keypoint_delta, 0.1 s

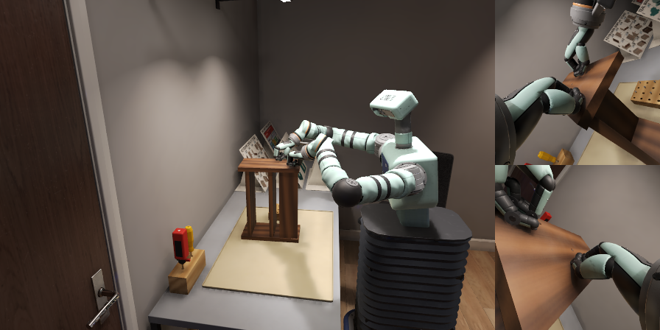R 119 484 1524, -31 94 -12, -89 -34 -30, 0, tips 29 60 81, 17 36 53, 4 34 54. L 167 484 1421, -25 94 23, 71 34 -62, 0, tips 29 -60 80, 17 -36 53, 5 -33 53. Base. Camera 821, -1 31 95, 100 4 0

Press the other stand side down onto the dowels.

R491518497503501505502502505t499486511i500500500m500500500 L491519506500501494500502494t499511510i500500501m500500500 B500500500
